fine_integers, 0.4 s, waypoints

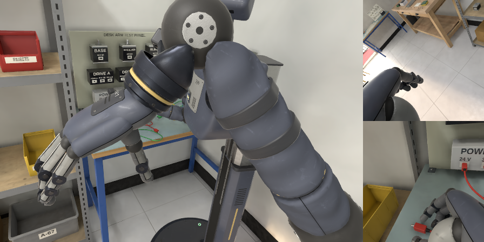R 484 -449 59, 64 20 -74, 29 -96 -1, 14, tips 14 27 124, 15 68 126, 7 43 74, -10 40 66, -21 39 60. L 389 470 442, 0 0 -100, -100 0 0, 96, tips 15 12 123, 21 -106 124, 4 -106 125, -13 -107 122, -28 -104 102. Base. Camera 360 731 666, -24 -86 -46, -97 22 9
48388,-44889,5879,-28055,-4099,-10744,1387,1442,2673,12419,1505,6797,12567,660,4323,7405,-968,4003,6590,-2147,3863,5973,38868,47003,44173,22208,-22219,5,9600,1501,1198,12309,2111,-10565,12424,395,-10618,12530,-1256,-10691,12154,-2815,-10438,10221,0,0,0

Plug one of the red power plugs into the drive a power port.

50241,-46583,1193,-28422,-3226,-10831,1411,1446,2723,12396,1491,6760,12561,656,4333,7425,-972,4001,6545,-2129,3858,5978,38889,47026,44153,22211,-22214,8,9600,1501,1197,12309,2112,-10565,12424,395,-10618,12530,-1257,-10691,12154,-2815,-10438,10222,4,-6,1
